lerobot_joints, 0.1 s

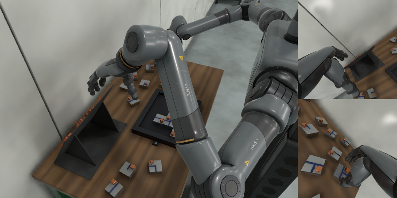R joints 40 74 -56 104 62 -40 25, 616 -290 58, -1 0 -100, 93 37 -1, 56, tips 17 10 124, 27 83 125, 6 83 125, -13 40 67. L joints 21 75 16 126 76 -99 37, 493 353 376, 0 0 -100, -100 0 0, 96, tips 17 13 122, 29 -106 123, 6 -107 125, -18 -107 121. Torso joints 688. Base. Camera 194 770 836, 30 -65 -70, -91 -41 -1
{"right_j1.pos": 39.9, "right_j2.pos": 74.2, "right_j3.pos": -56.3, "right_j4.pos": 104.0, "right_j5.pos": 61.9, "right_j6.pos": -40.4, "right_j7.pos": 24.6, "right_grip.pos": 59, "right_thumb_x.pos": 17.0, "right_thumb_y.pos": 10.3, "right_thumb_z.pos": 123.6, "right_index_x.pos": 26.9, "right_index_y.pos": 83.3, "right_index_z.pos": 124.6, "right_middle_x.pos": 5.6, "right_middle_y.pos": 83.3, "right_middle_z.pos": 125.0, "right_ring_x.pos": -13.1, "right_ring_y.pos": 39.9, "right_ring_z.pos": 66.6, "left_j1.pos": 21.4, "left_j2.pos": 75.0, "left_j3.pos": 16.3, "left_j4.pos": 126.4, "left_j5.pos": 75.5, "left_j6.pos": -99.4, "left_j7.pos": 36.5, "left_grip.pos": 100, "left_thumb_x.pos": 16.8, "left_thumb_y.pos": 12.6, "left_thumb_z.pos": 122.0, "left_index_x.pos": 29.1, "left_index_y.pos": -106.0, "left_index_z.pos": 123.5, "left_middle_x.pos": 5.6, "left_middle_y.pos": -106.9, "left_middle_z.pos": 124.6, "left_ring_x.pos": -18.0, "left_ring_y.pos": -107.0, "left_ring_z.pos": 121.0, "t1.pos": 688.1, "forward.pos": 0.0, "left.pos": 0.0, "turn_left.pos": 0.0}

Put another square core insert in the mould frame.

{"right_j1.pos": 38.4, "right_j2.pos": 72.7, "right_j3.pos": -56.9, "right_j4.pos": 102.3, "right_j5.pos": 60.3, "right_j6.pos": -38.0, "right_j7.pos": 23.9, "right_grip.pos": 58, "right_thumb_x.pos": 17.2, "right_thumb_y.pos": 9.9, "right_thumb_z.pos": 123.6, "right_index_x.pos": 26.8, "right_index_y.pos": 83.4, "right_index_z.pos": 124.6, "right_middle_x.pos": 5.6, "right_middle_y.pos": 83.2, "right_middle_z.pos": 125.0, "right_ring_x.pos": -13.3, "right_ring_y.pos": 40.0, "right_ring_z.pos": 65.9, "left_j1.pos": 21.5, "left_j2.pos": 75.1, "left_j3.pos": 16.2, "left_j4.pos": 126.4, "left_j5.pos": 75.5, "left_j6.pos": -99.4, "left_j7.pos": 36.6, "left_grip.pos": 100, "left_thumb_x.pos": 16.8, "left_thumb_y.pos": 12.6, "left_thumb_z.pos": 122.0, "left_index_x.pos": 29.1, "left_index_y.pos": -106.0, "left_index_z.pos": 123.5, "left_middle_x.pos": 5.6, "left_middle_y.pos": -106.9, "left_middle_z.pos": 124.6, "left_ring_x.pos": -18.0, "left_ring_y.pos": -107.0, "left_ring_z.pos": 121.0, "t1.pos": 688.1, "forward.pos": 0.0, "left.pos": 0.0, "turn_left.pos": 0.0}
